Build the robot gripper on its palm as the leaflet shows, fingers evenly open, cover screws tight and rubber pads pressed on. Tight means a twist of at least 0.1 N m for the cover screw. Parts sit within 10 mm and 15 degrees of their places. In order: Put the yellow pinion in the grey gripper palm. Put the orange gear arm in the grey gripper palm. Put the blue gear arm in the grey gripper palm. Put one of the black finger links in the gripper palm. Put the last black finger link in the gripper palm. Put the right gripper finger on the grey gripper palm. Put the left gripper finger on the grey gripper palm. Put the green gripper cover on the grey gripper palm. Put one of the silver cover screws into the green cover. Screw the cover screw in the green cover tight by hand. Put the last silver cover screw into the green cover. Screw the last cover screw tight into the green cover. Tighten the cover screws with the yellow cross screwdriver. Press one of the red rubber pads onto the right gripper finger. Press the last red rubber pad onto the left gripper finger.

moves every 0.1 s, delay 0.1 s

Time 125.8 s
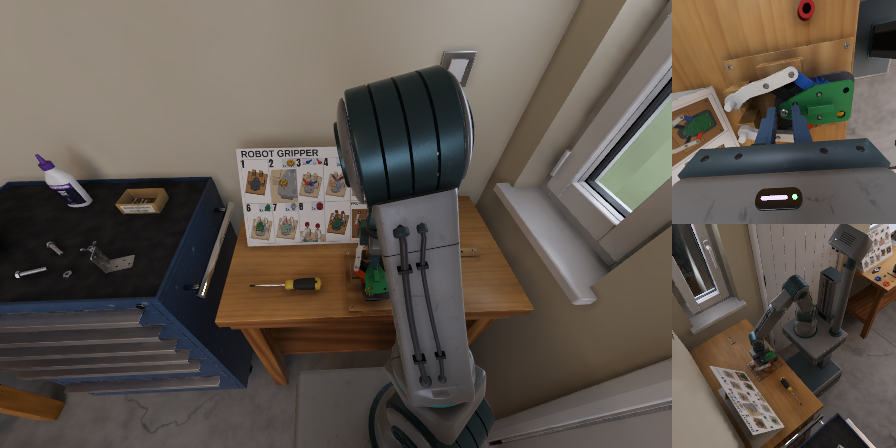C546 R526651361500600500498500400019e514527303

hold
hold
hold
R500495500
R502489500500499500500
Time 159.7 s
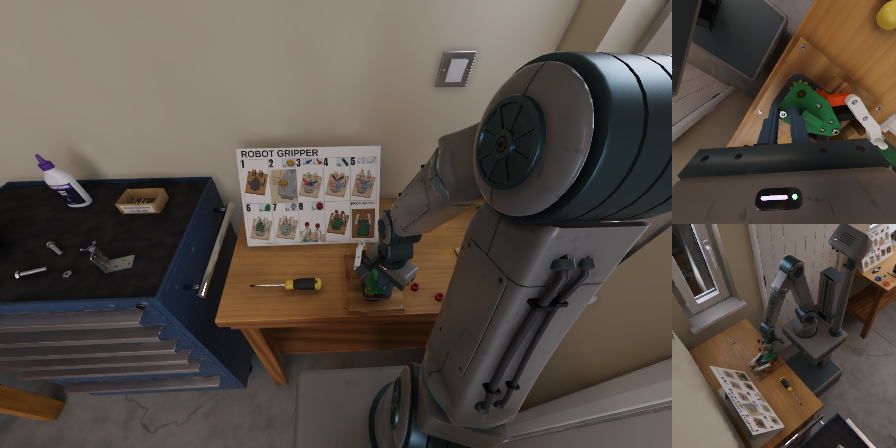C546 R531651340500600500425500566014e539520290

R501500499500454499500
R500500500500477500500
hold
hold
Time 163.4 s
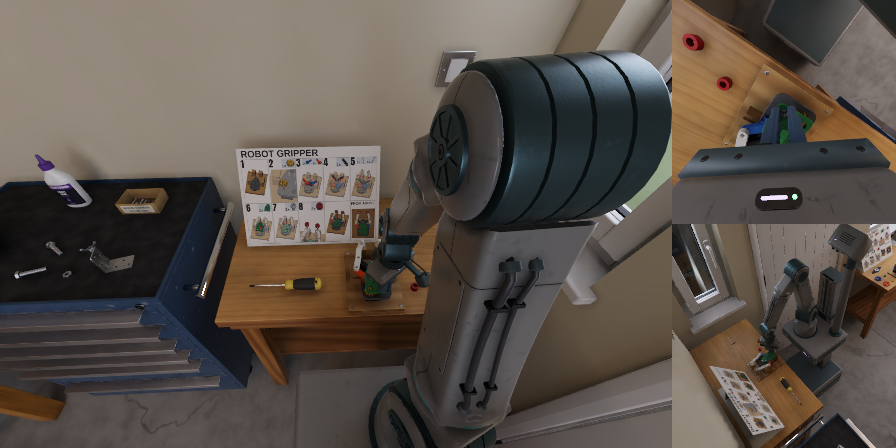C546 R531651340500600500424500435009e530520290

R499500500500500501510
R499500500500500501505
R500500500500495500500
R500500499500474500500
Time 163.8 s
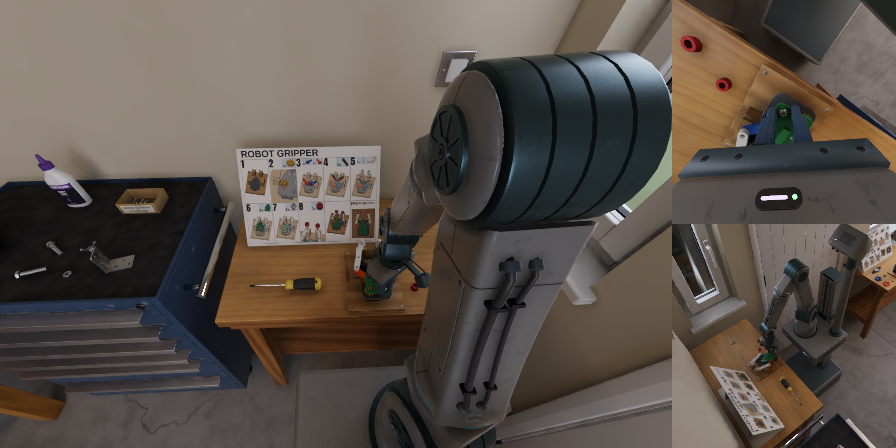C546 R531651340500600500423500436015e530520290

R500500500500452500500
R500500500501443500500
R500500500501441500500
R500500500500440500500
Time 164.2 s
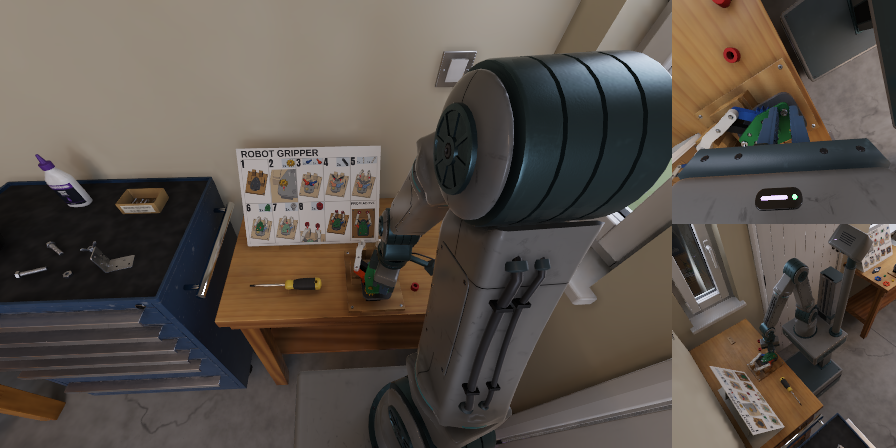C546 R531651340500600500472500404014e531520290

R501500500500440499500
R501500500500440500500
R500500500500441500500
R500500500500441500500
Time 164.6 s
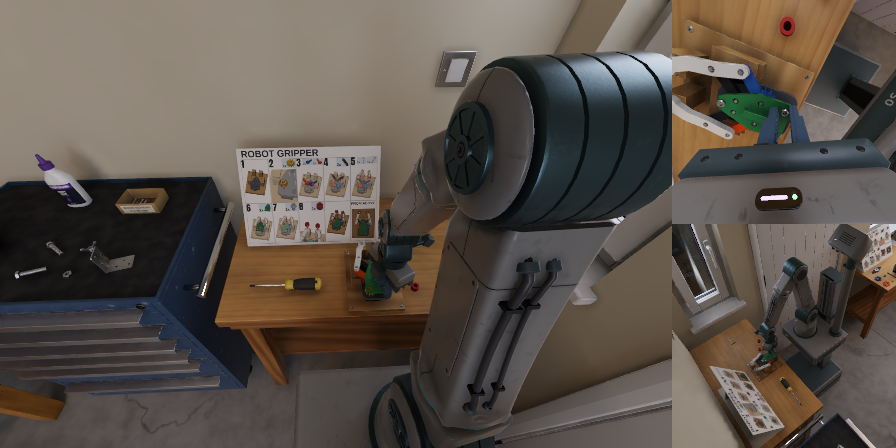C546 R531651340500600500558500419014e533520290

R500500500500440500500
R500500500500440499500
R500500500500441499500
R500500500500441500500
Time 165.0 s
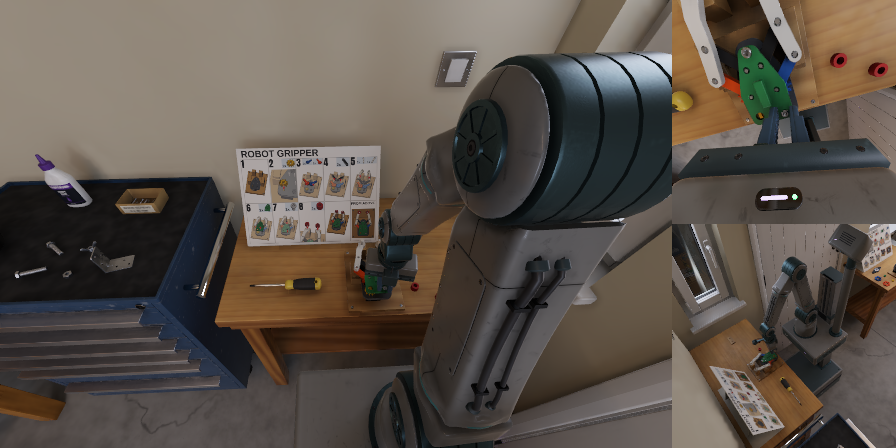C546 R531651340500600500600500495014e534520290

R501500500500440500500
R501500500500440500500
R500500500500441499500
R500500500500441499500
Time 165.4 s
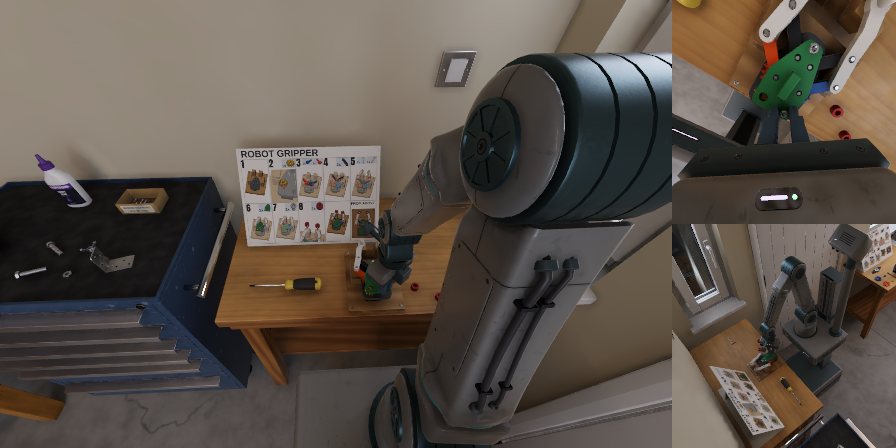C546 R531651340500600500566500575014e536520290

R500500500500440500500
R500499500500440500500
R500499500500441500500
R500500500500441499500
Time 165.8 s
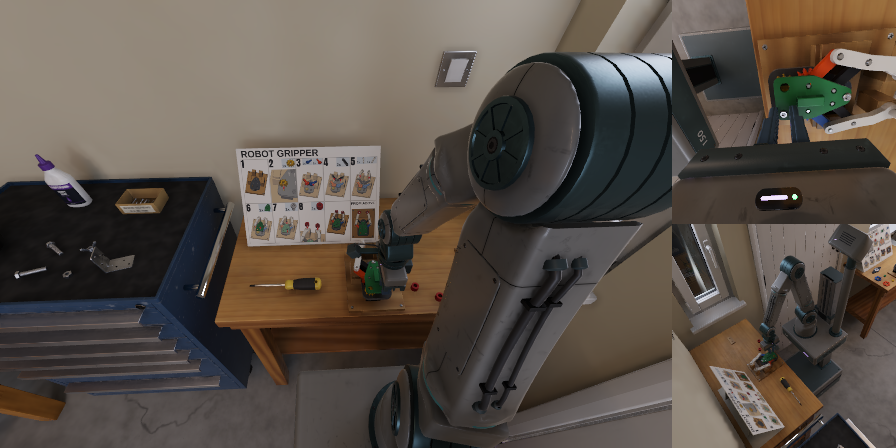C546 R531651340500600500483500598014e538520290

R501500500500440499500
R500500500499440500500
R500500500499445500500
R500500500500466500500
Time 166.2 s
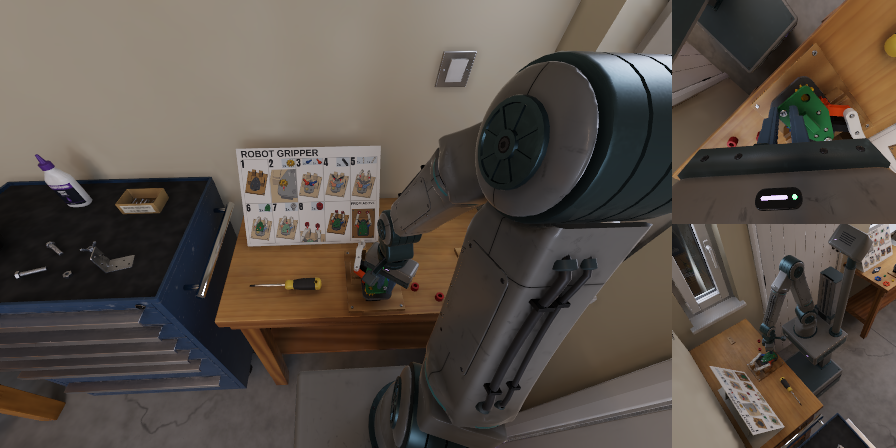C546 R531651340500600500412500548014e539520290

R500500500500488500500
R500500500500498500500
hold
R501500500500500500486
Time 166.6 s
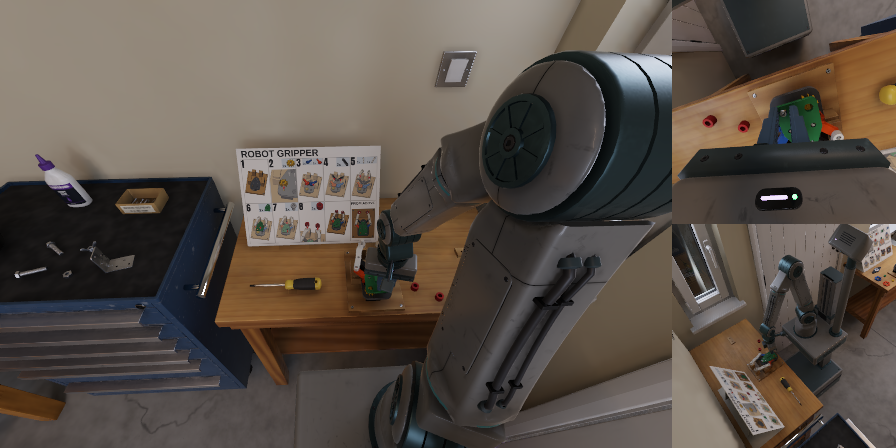C546 R531651340500600500402500519014e540520290

hold
hold
hold
R499500500500504500500
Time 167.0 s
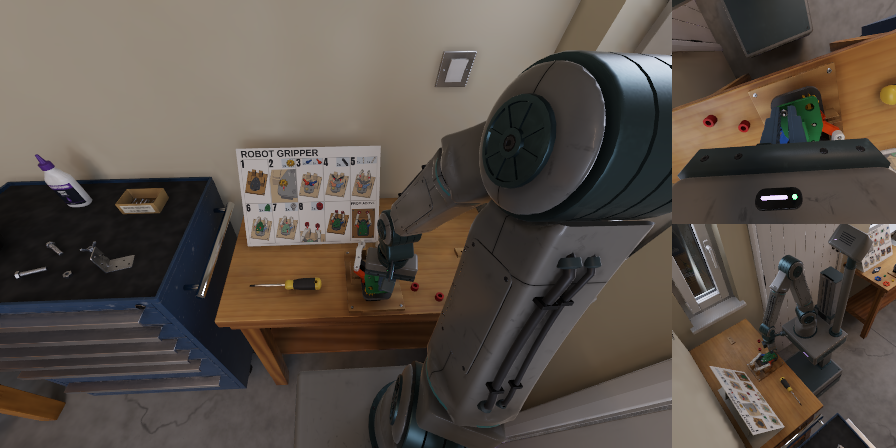C546 R531651340500600500402500519010e540520290

R499500500500525500500
R499500500501548501500
R499500500501558501500
R499500500500560500500
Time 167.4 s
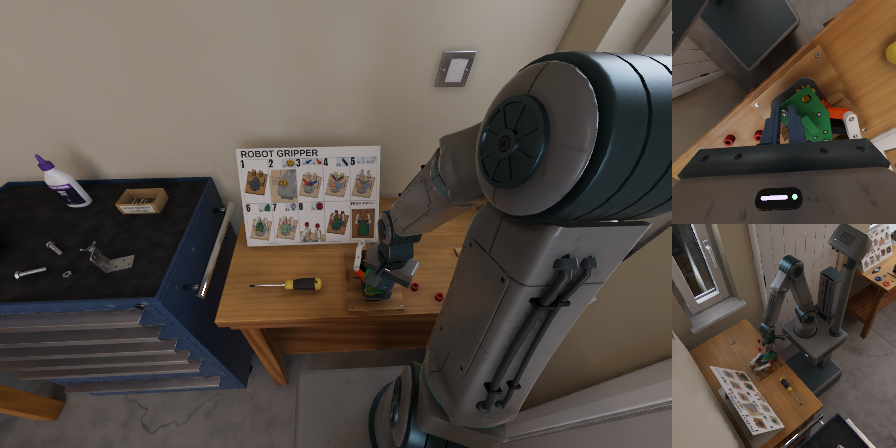C546 R531651340500600500421500562010e539520290

R499500500500560500500
R499500500500559500500
R499500500500559501500
R499500500501557501500
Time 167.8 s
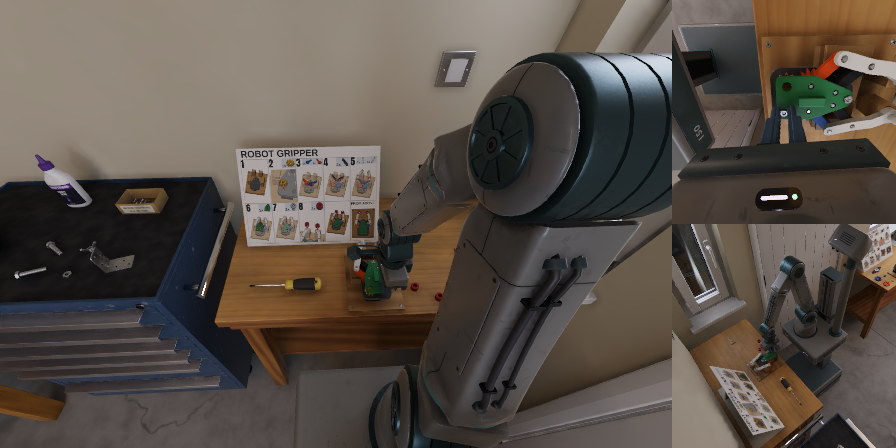C546 R531651340501600500499500600010e537520290

R499500501501544500500
R499500501500528500500
R499500501500521501500
R499500501500520501500
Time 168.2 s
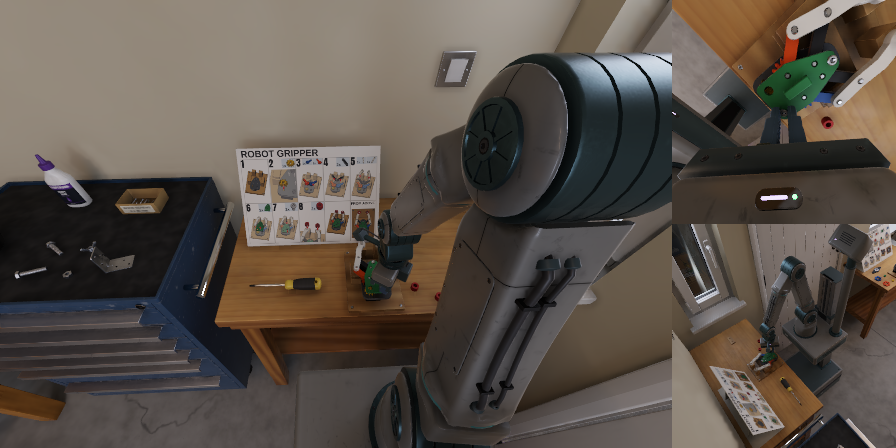C546 R531651340501600500554500584010e536520290

R499500501500519500500
R499500501500522500500
R499500501501536500500
R499500501501551501500
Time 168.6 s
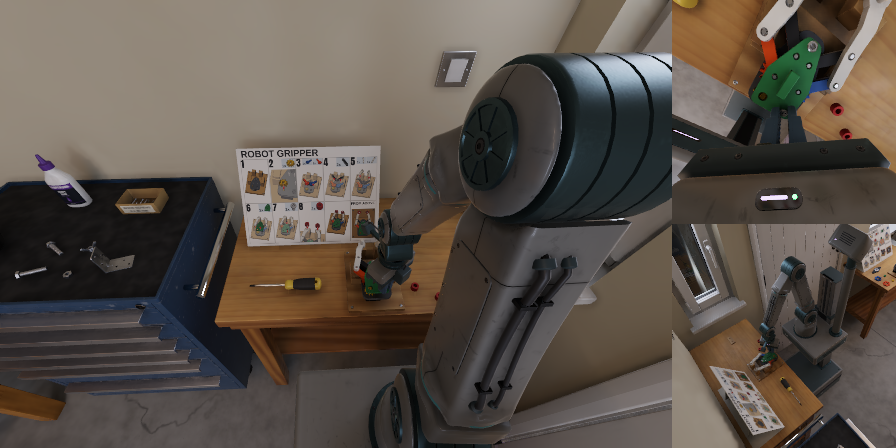C546 R531651340500600500580500560010e536520290

R499500501501558501500
R499500501500559500500
R499500501500560500500
R499500501500557500500
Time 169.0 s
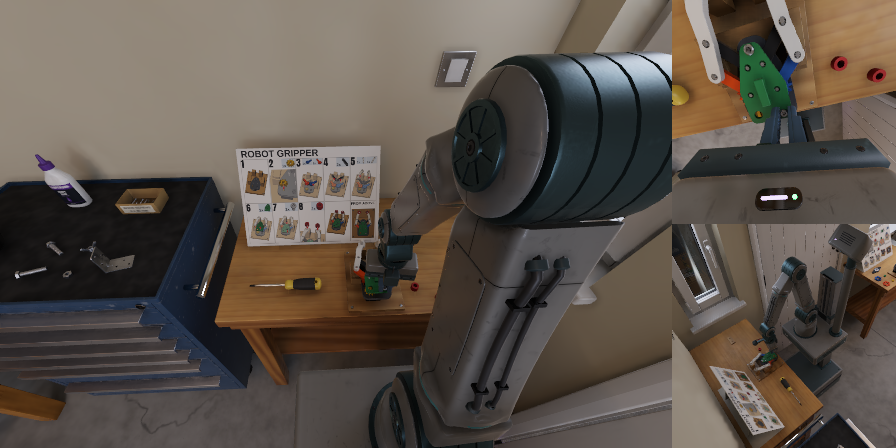C546 R531651340500600500598500479010e534520290

R499500501500543500500
R499500501501528500500
R499500501501521500500
R499500501500520501500
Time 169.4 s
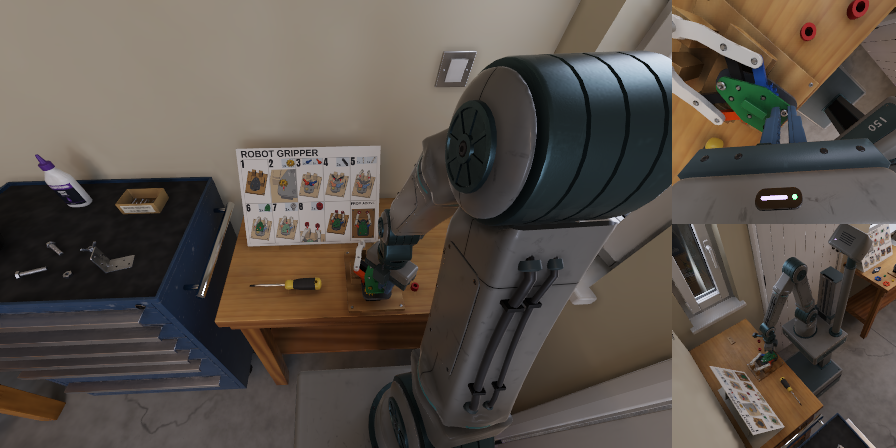C546 R531651340501600500570500428010e533520290

R499500501500520501500
R499500501500522500500
R499500501500536500500
R499500501500551500500
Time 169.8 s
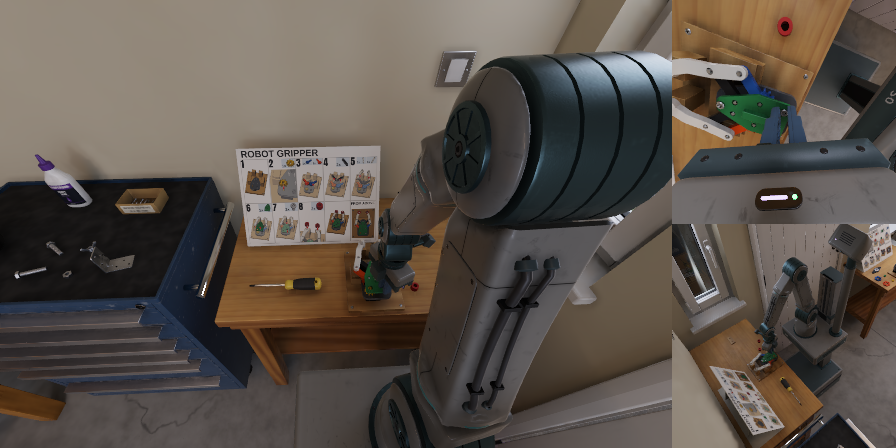C546 R531651340500600500541500409010e532520290

R499500501500558500500
R499500500501557500500
R500500500500495500500
hold
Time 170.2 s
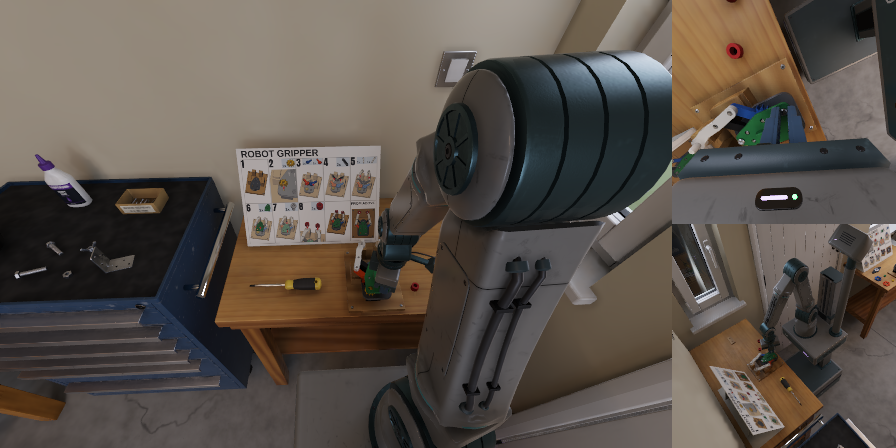C546 R531651340500600500470500405009e531520290

hold
hold
hold
R501500500500500500510
R501500500500500500505
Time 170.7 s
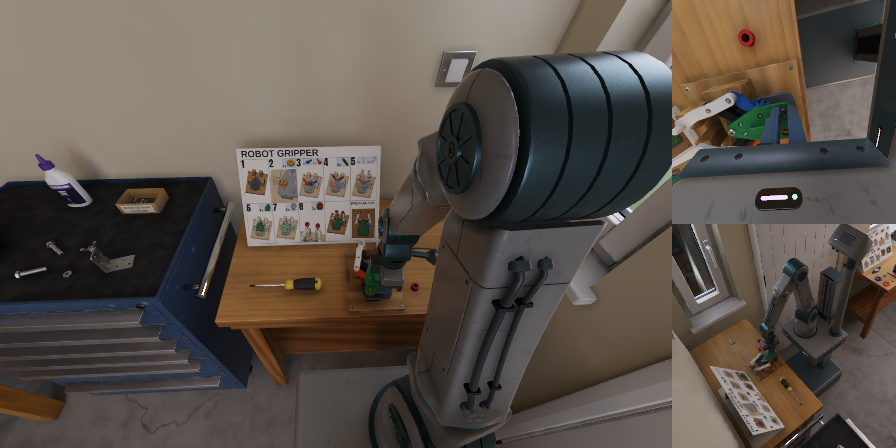C546 R531651340500600500494500400009e532520290

hold
hold
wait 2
R500499500
R500493500e500494500
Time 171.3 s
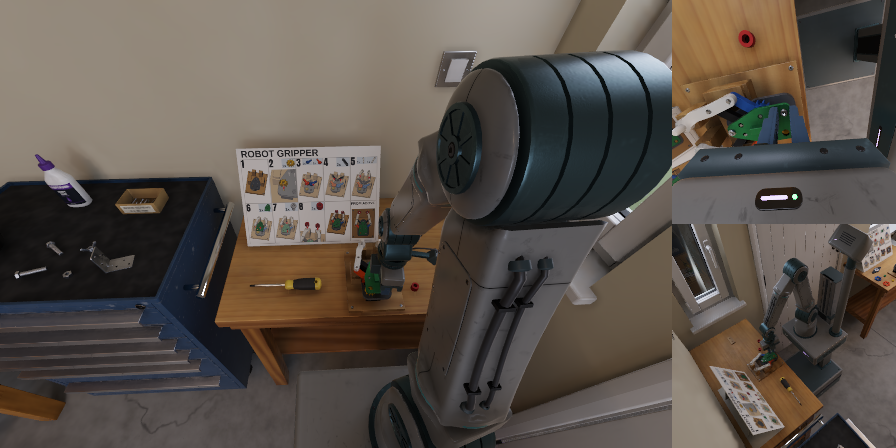C546 R531651340500600500494500400014e532520290

R500485500e500485501
R500479500e500479500
R500474500e501478496
R500475500e501478496
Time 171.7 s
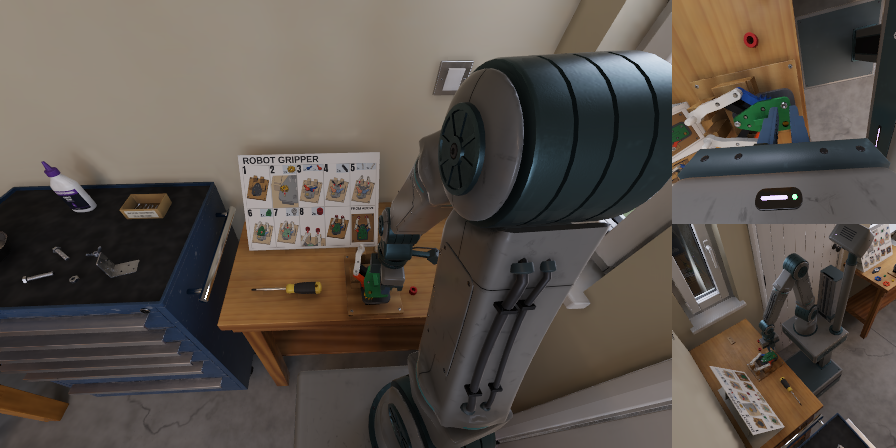C546 R531651340500600500494500400014e532521289

R500478500e500479499
R500480500e500479500
R500479500e500479500
R500481500e499480503
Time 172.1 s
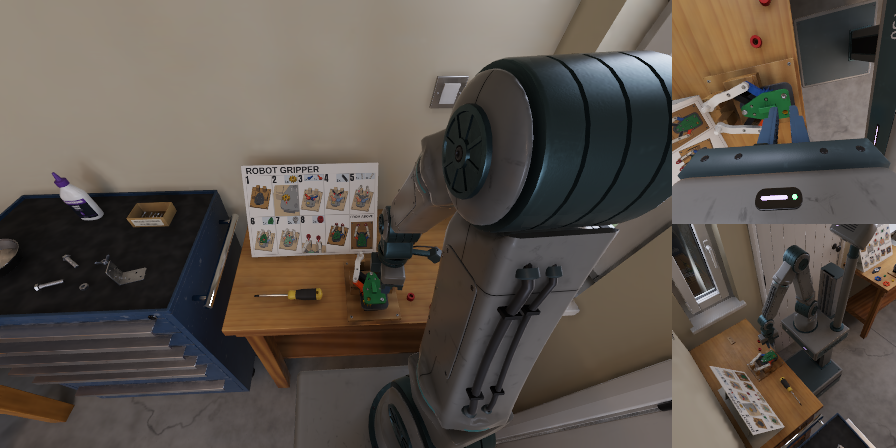C546 R531650340500600500494500400014e532520288

R500487500e498483508
hold
R500500500
hold
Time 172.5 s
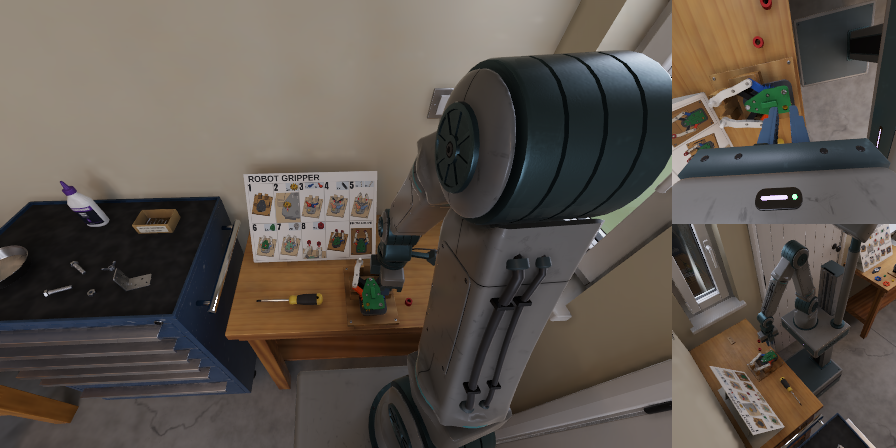C546 R531652340500600499494499400014e531520290

hold
hold
R496500501500500502532
R489500503500499505500
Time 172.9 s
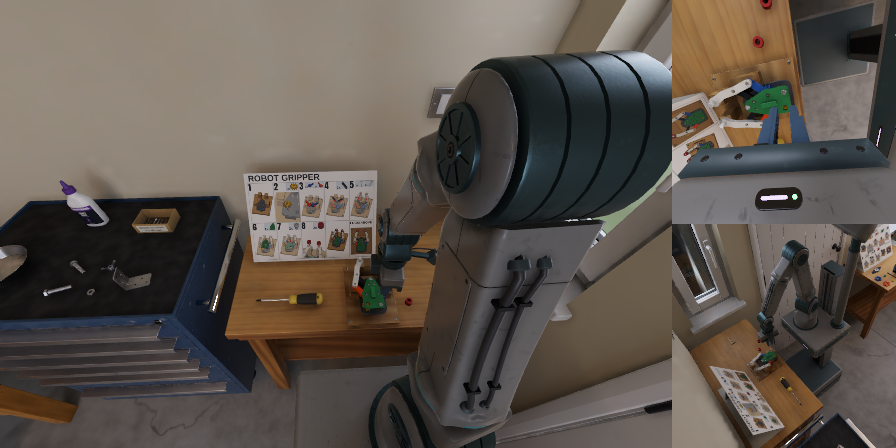C546 R531652340500600500494500400014e531520290

R474499506501499512500
R457499510501498519500
R444499513501498525500
R436502515501497529500
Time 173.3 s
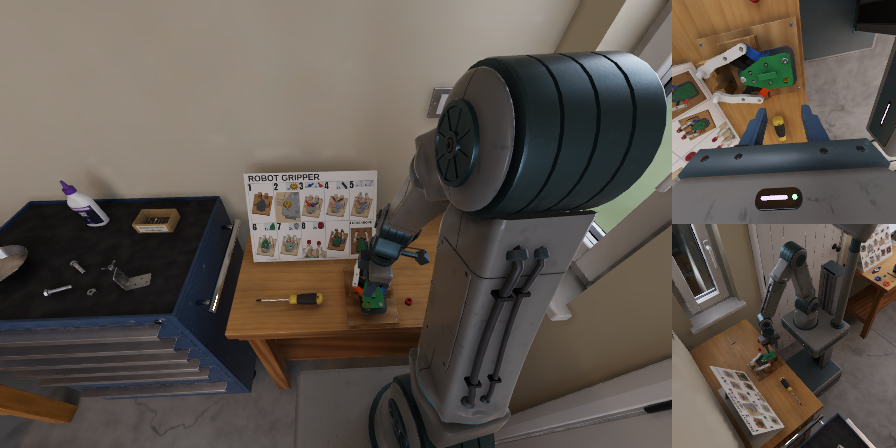C546 R517651343479598500496499400046e532520293

R434511516502497530500
R437522516501497530500
R449532513500498525500
R463538510501499519500
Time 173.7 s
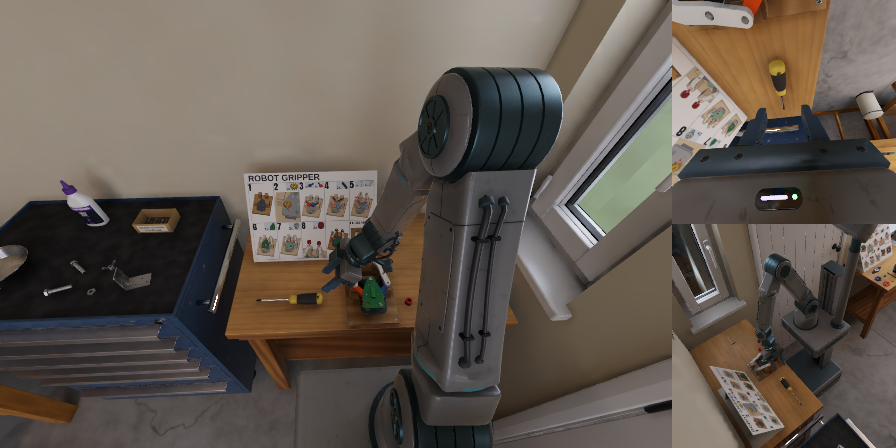C546 R489658350441580499501499400046e535528312

R478538505501500511500
R491534501500500505500
R498522500
R500510500
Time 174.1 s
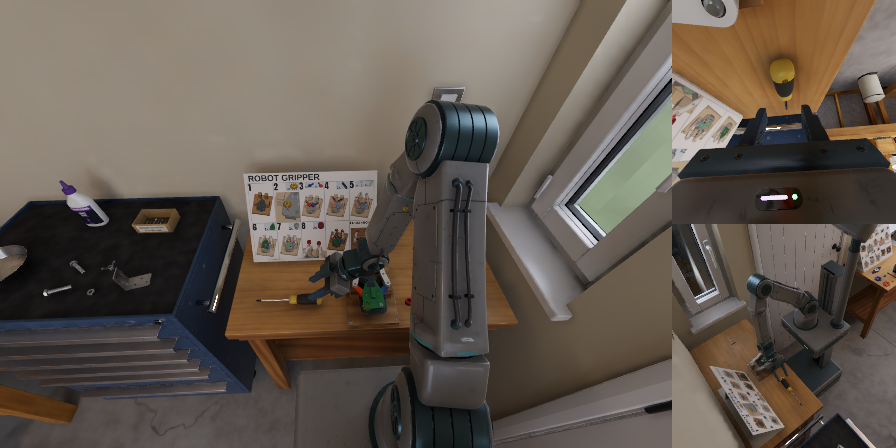C546 R481674351430571498502499400046e539545335

hold
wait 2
R500501499
R500502499
R499508498
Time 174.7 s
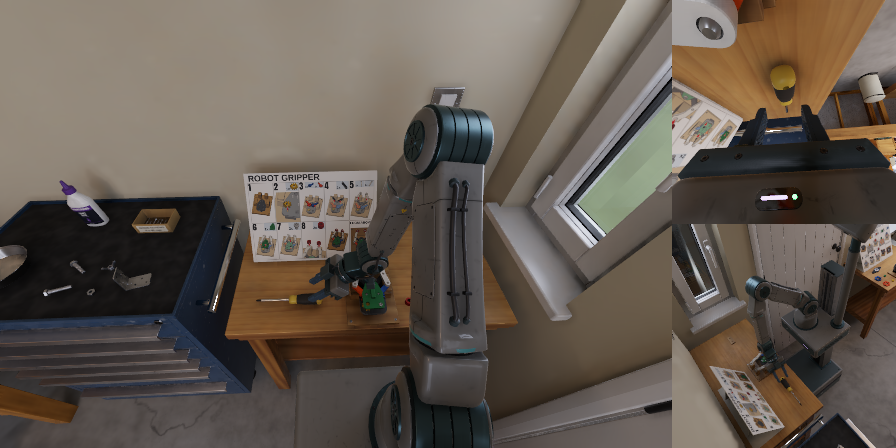C546 R481675351430571499501500400046e539547337

R499516498
R499522499500501500500
R500524500
R500519500
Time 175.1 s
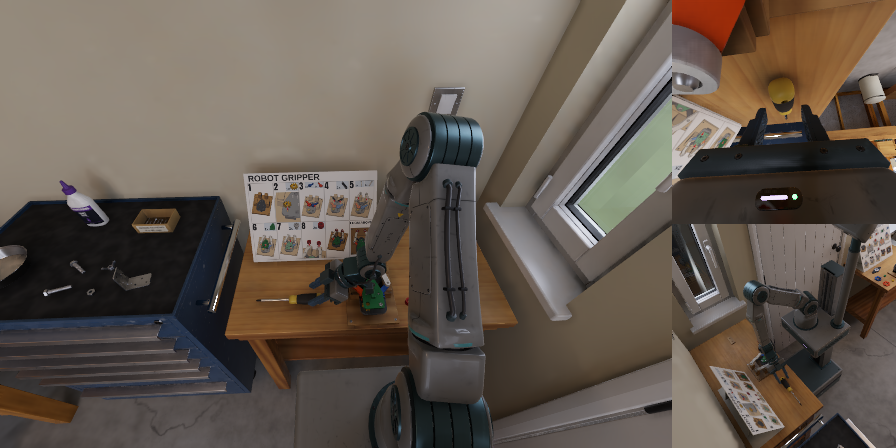C546 R481682350430571499501500400046e539553342

R500511500
hold
hold
hold
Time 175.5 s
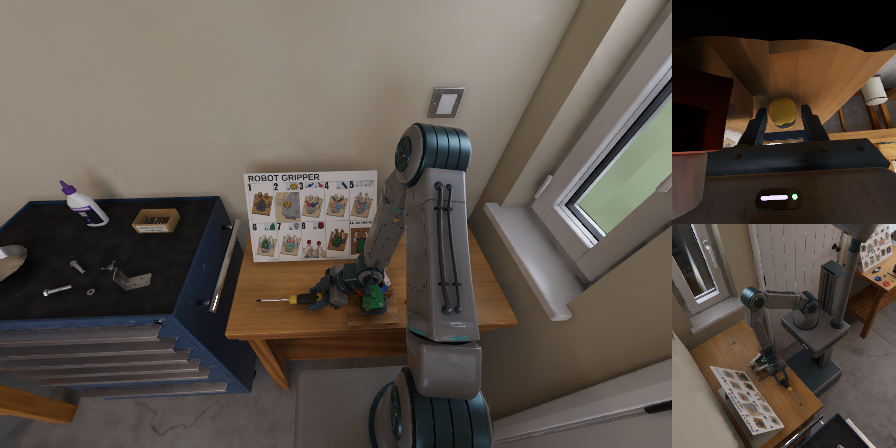C546 R481687350430571499501500400046e539558346

R500500500500500500460
R500500500500500500460
R500500500500500500460
R500500500500500500490
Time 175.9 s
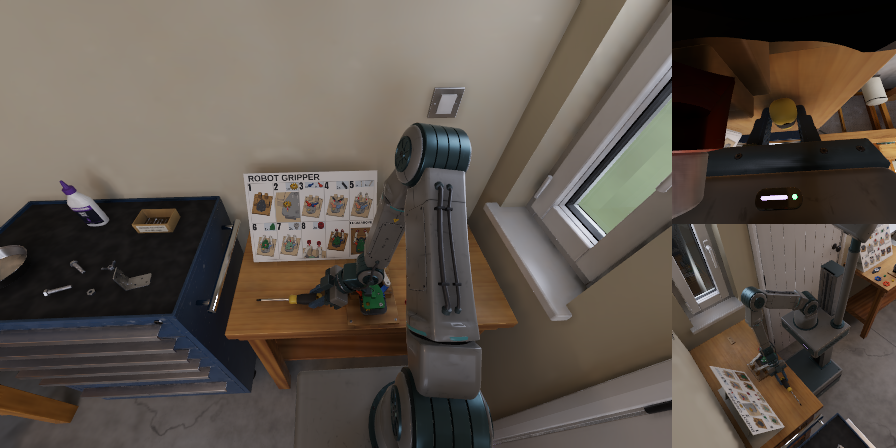C546 R481687351430571499501500400032e539558346

R500500500500500500490
R500500500500500501490
hold
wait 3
R502487502500499497508
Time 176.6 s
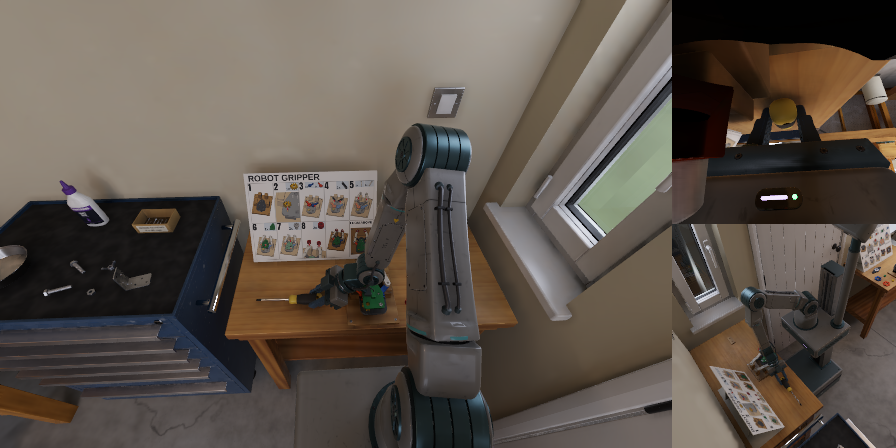C546 R481687351429571499501500400032e539559346

R505473505500498494500
R508462509501496487500
R512457514501495481508e463449446
R512457518501494477500e451455442
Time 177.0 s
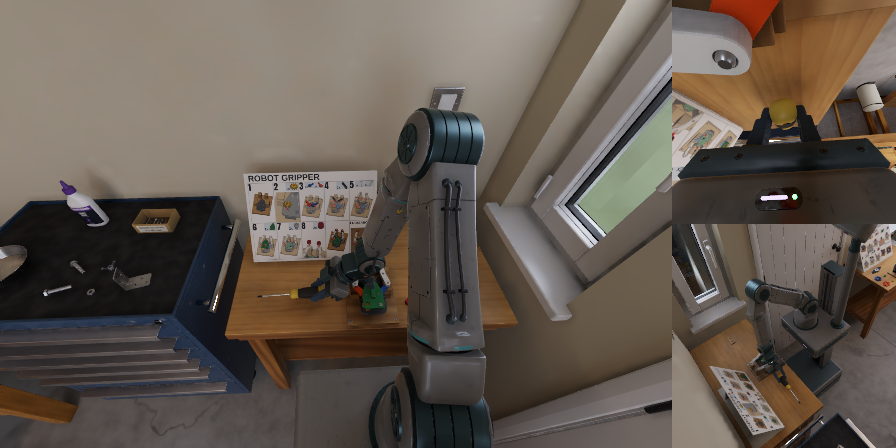C546 R483677353437578497504500400033e536546336

R508461519502494475500e451469447
R507465520503493473500e455480455
R504467519504493471500e461488463
R500468518505493470500e463495469
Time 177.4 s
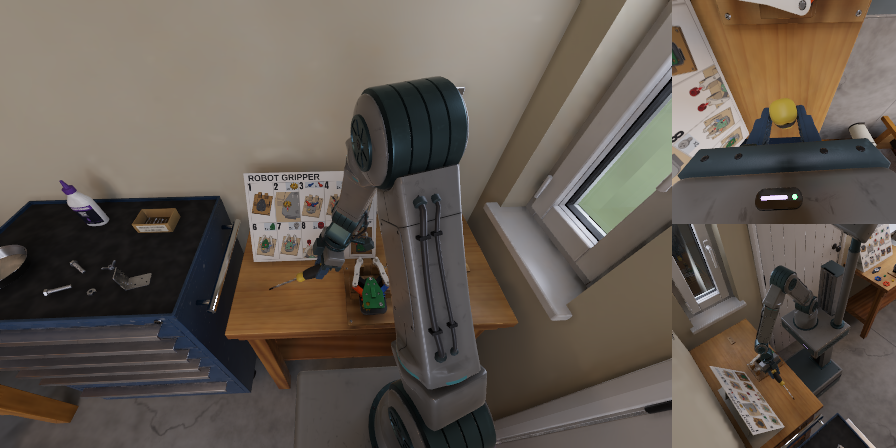C546 R487660361470595496514500401033e516531314

R497470517506492468500e459502473
R492473515508491465500
R488476512510490463500
R485482508512490462500
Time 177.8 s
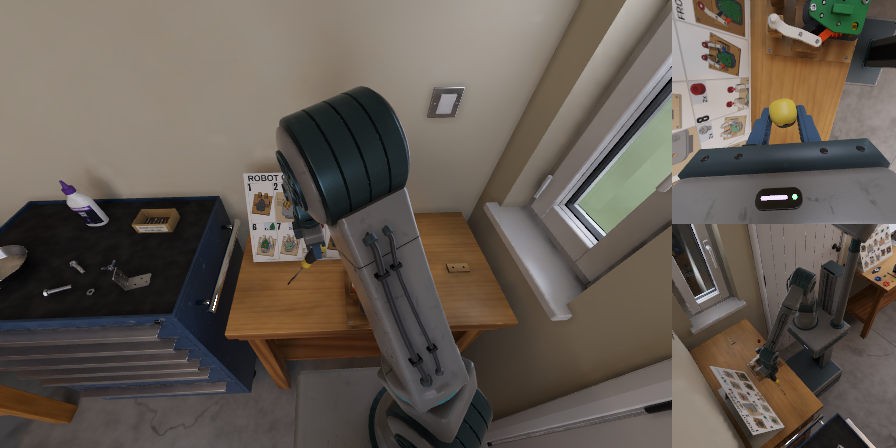C546 R486647368516599504526500403033e499531302

R484491504513490463500
R485506500512491467500
R488516497511493473500
R493515497507495483500
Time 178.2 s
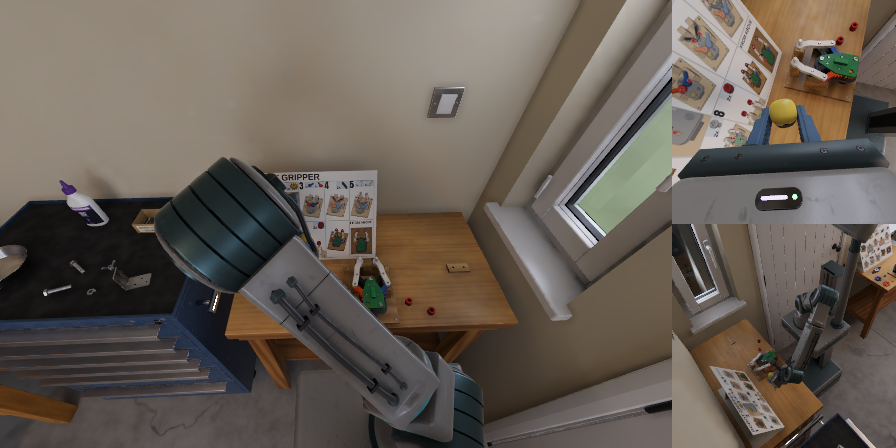C546 R479643369561575526539500408033e474544292

R497509498503498493500
R500505499500499500500
R500503500498500505500
R500504500494500511500
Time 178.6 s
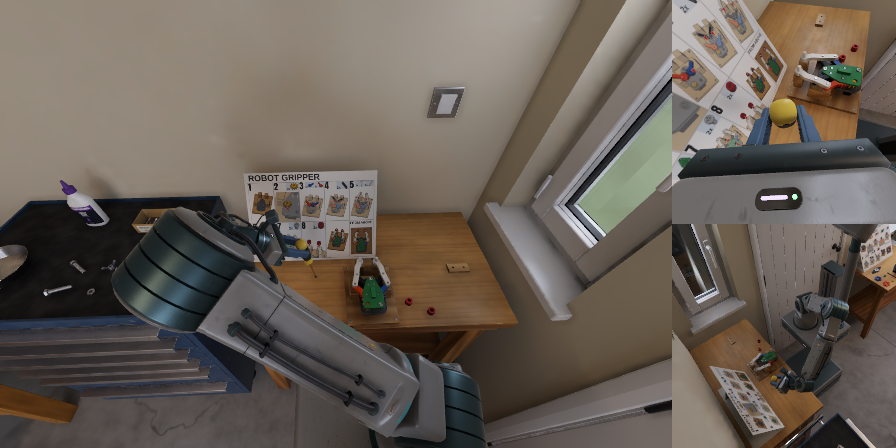C546 R477647369570563534543500410033e465553289

R501505499491500517500
R501505499490500522500
R500504499489500523500
R499504499490500521500
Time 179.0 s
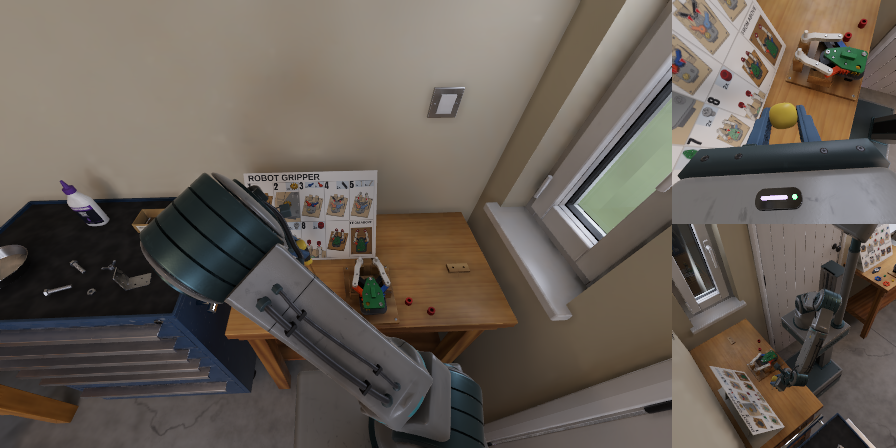C546 R477648368554580526543500410032e475544293

R499502500491500518500
R499501500494500512500
R499501500497500507500
hold
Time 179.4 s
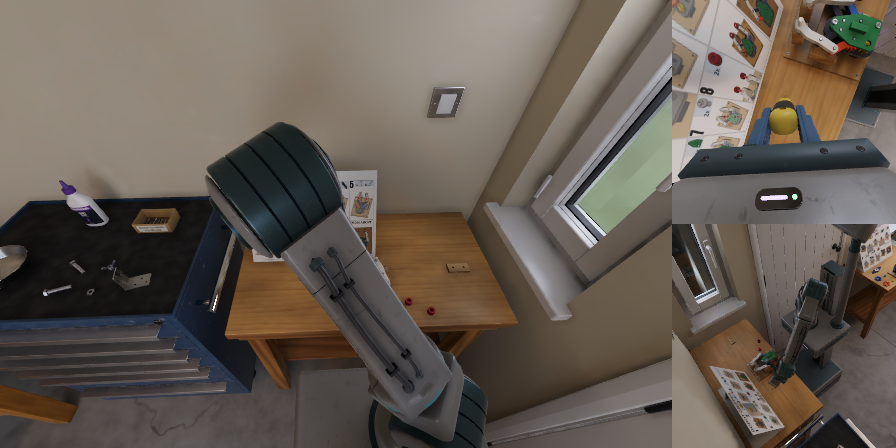C546 R476649368532593515543500410032e487537299

hold
hold
R500500500500500500490
hold
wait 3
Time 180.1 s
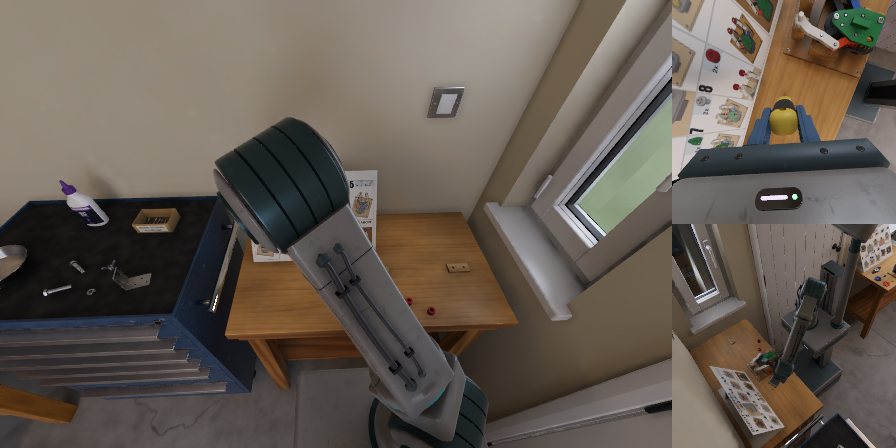C546 R476649368530594514543500410032e489536300

hold
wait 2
R501496500
R501488500
R504474498500497501500
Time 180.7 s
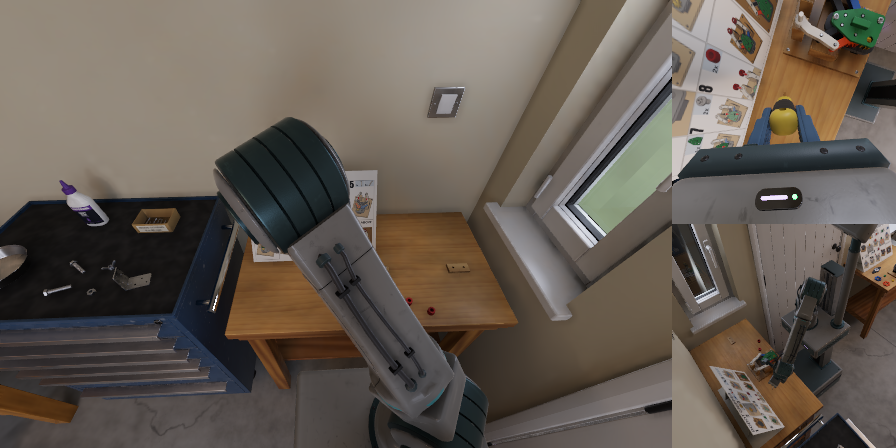C546 R476649368530594514543500410031e489536299

R509461495499492501500
R522456490499482502500
R535459484498472503500
R545472478496463503500
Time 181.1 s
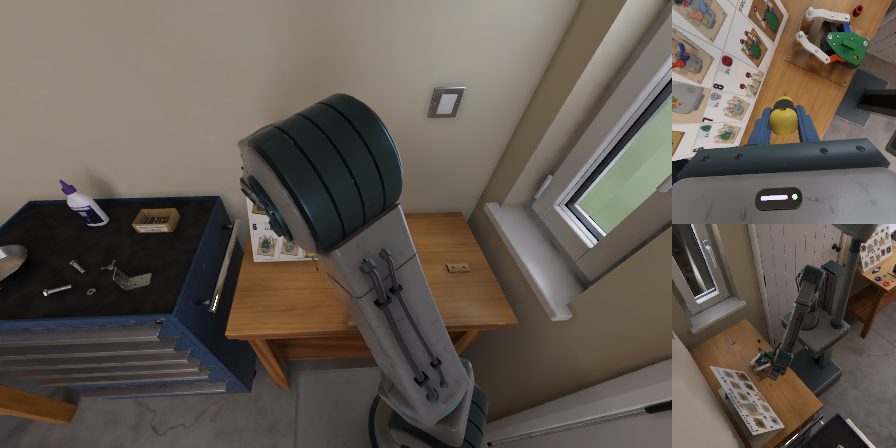C546 R481634366526595518556500417031e502527292

R550486475495458503500
R549495474495457503500
R548499474495458502500
R548500474495458500500
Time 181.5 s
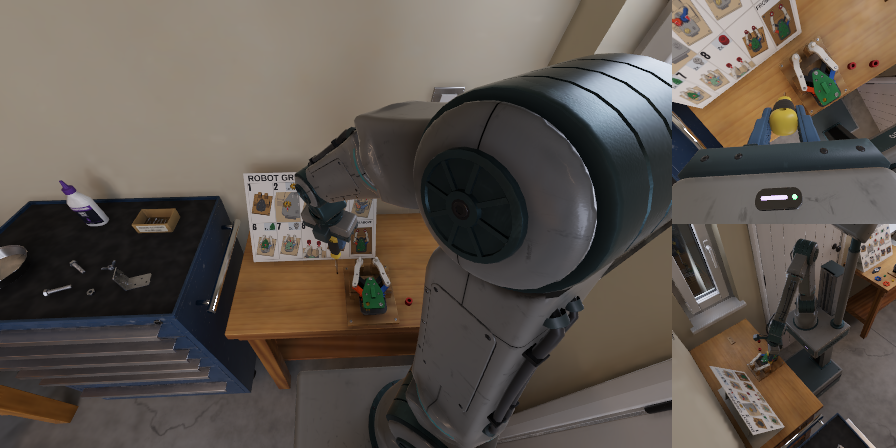C546 R501626356508597522593500463031e529518278

R549500474495458500500e539500473
R546502475495461499500e535502479
R540505478495465499500
R527508486497476498500
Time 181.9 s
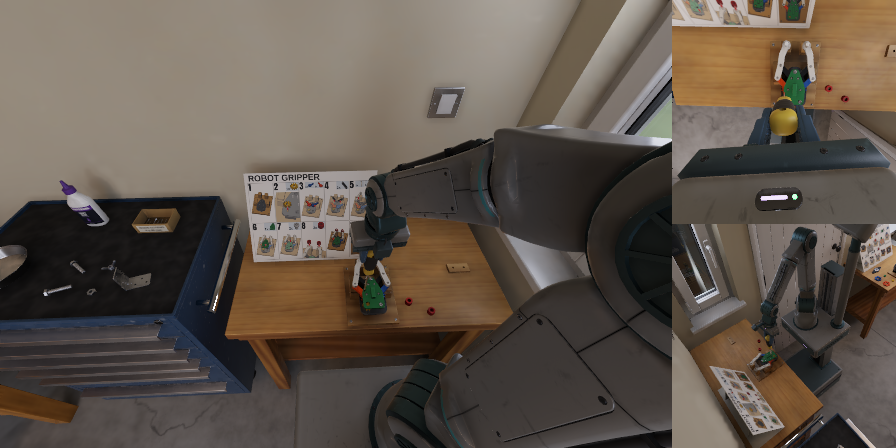C546 R523626345496599516597500523031e546517266

R514510493498487498500
R505507498
R501504500500498500500
hold
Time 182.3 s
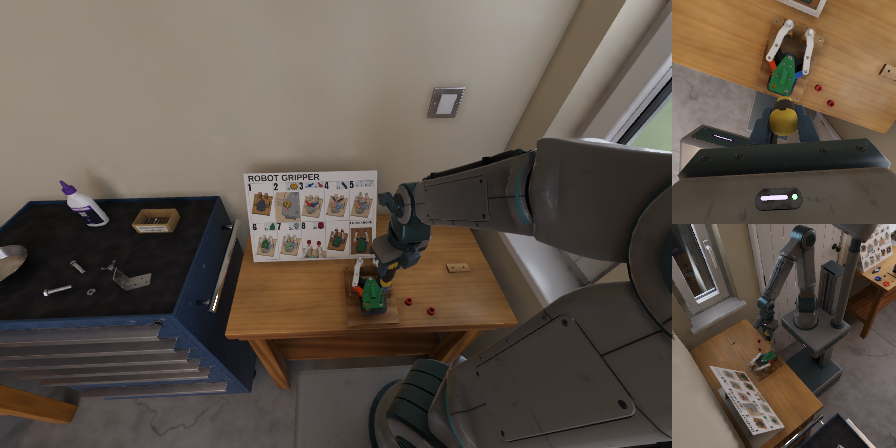C546 R531630341494599511589500545031e549518265

R501500500500500500500
R500499500
hold
hold
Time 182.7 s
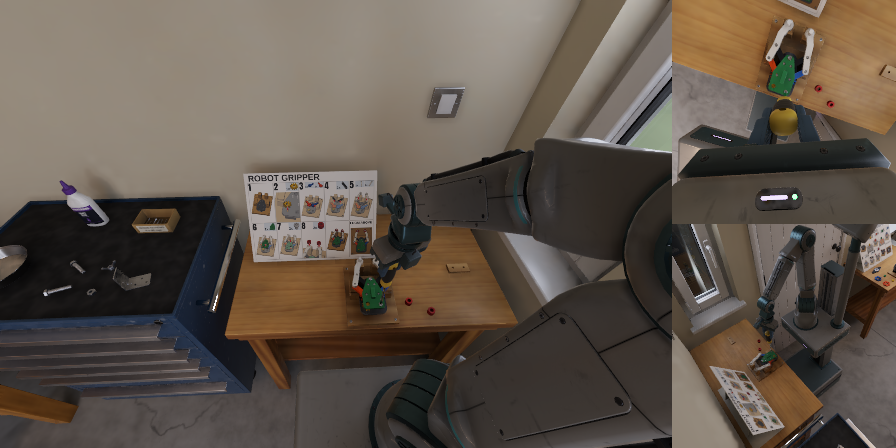C546 R531630341494599512589500546031e549518266

R500500500
R500501501
R501503501
R502504500
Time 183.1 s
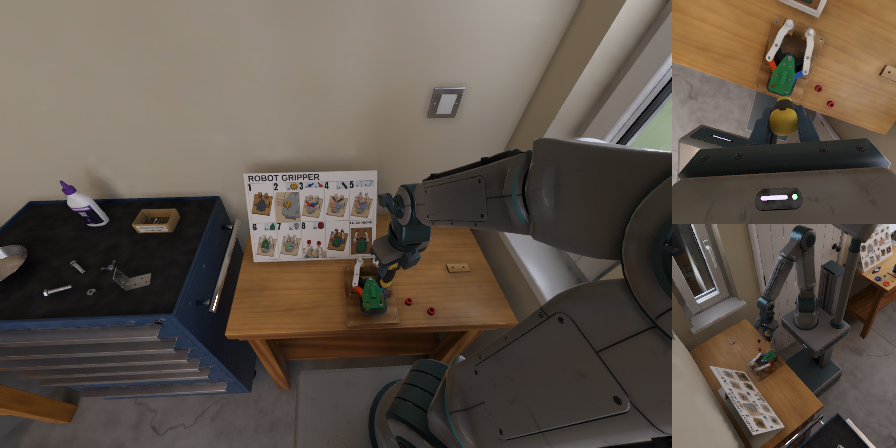C546 R531631341494599512589500546031e549518266

R501504500
R500503500
R500504500
R500503500500503500500
